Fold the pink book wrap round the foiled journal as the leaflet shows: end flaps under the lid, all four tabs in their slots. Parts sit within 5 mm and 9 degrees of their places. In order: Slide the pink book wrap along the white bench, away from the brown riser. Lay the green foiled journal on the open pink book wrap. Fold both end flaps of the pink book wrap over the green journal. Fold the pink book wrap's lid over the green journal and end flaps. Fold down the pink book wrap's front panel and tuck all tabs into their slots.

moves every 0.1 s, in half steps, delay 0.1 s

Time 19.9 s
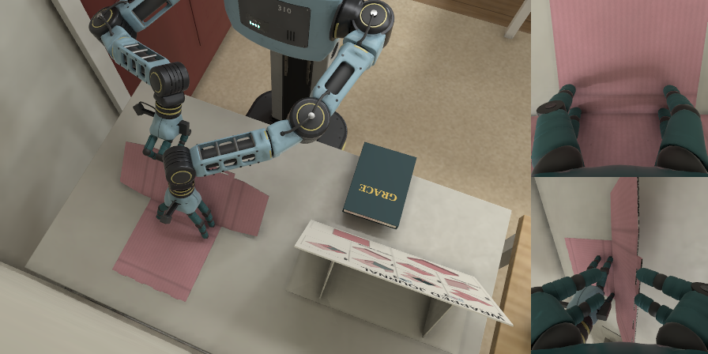C566 R431762382481588457536547580039t519473612i519527612m481527611r481473612e394736462 L439785347490597476409500541112t519566631i519434631m481435632r481566631e517730386

R521554543 L504486502
R519536540e493510522 L508450504
R513512534500494502500i500499499 L522414505502498500500m500505501
R503488528500480504500 L542390509m500497499r500501500
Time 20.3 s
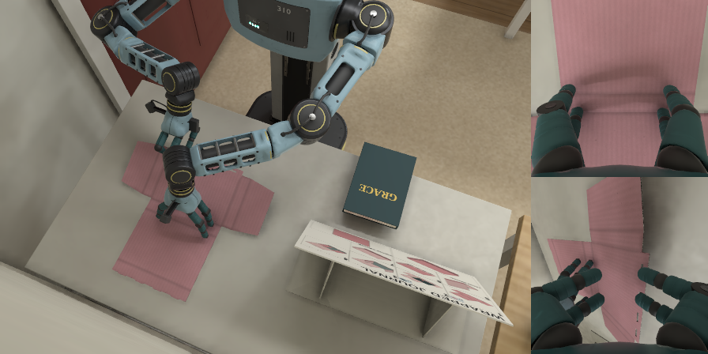C566 R434771389481588457536547580040t519473612i519528613m481528612r481473612e393739467 L439780347490597477409500541112t519566631i519434631m481439633r481564632e519728384

R491476522500470504500 L564390510m500495498r500502499e557476464
R478476517500464504500 L584402514m500495498e575484460
R468482513500462504500 L602420515504498498500
R464488511498462506500 L617436519m500498499
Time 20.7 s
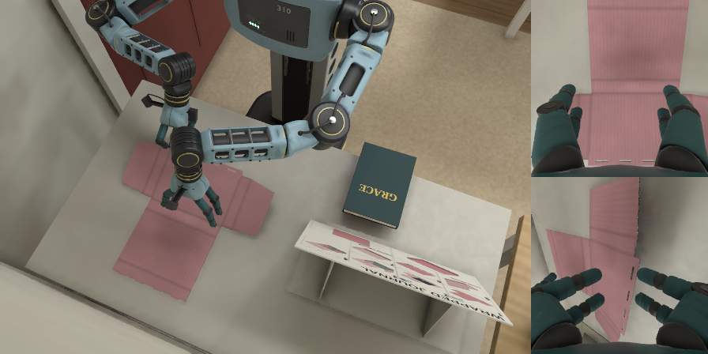C566 R432768393487587453520549585039t519473612i519527612m481528612r481473612e389736474 L450762349489597477408500540112t519566631i519434631m481435632r481566631e532724377

R462490509498462506500 L627452521
R462492509498464506500 L631464523504498496500e619490479
R460494507498464504500 L633474523e618484487
R460496507498464504500 L635482522506498496500e626476497
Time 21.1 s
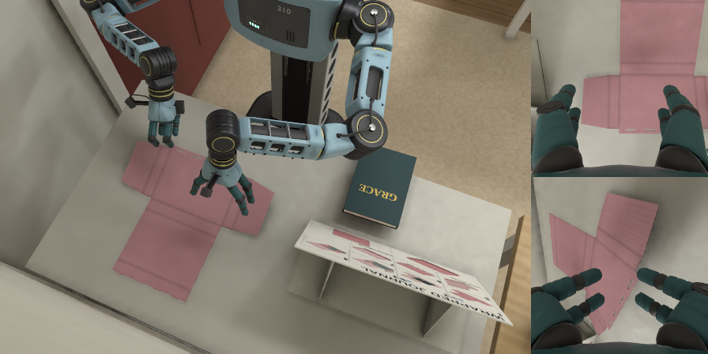C566 R425766394495587451498549587039t519473612i519527612m481528612r481473612e385733484 L472754353490597477408499539112t519566631i519434631m481434631r481566631e553723373

R460498505498462504500 L635490522e624478507
R460500503498462504500 L635496522506498496500
R460502501498462506500 L635500522
R460502499498462506500 L635504522506498498500
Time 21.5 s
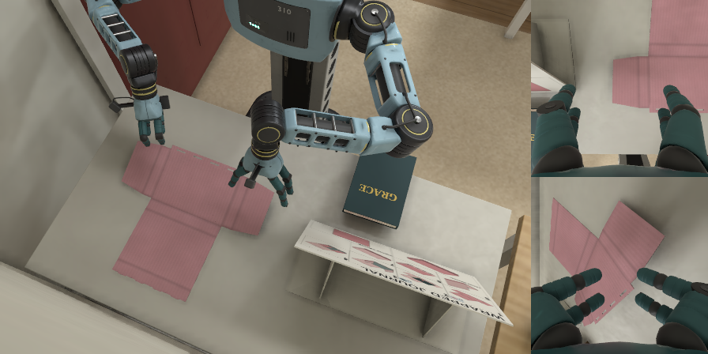C566 R418766395504586450477550584039t519473612i519527612m481528612r481473612e384731491 L495752357491597479408500539112t519566631i519434631m481434631r481566631e576721375

R460504499498462506500 L635506524
R460504497498462504500 L635508524504498496500
R460506495498464504500 L633512525504498496500
R462508491498464504500e500494498 L633514523
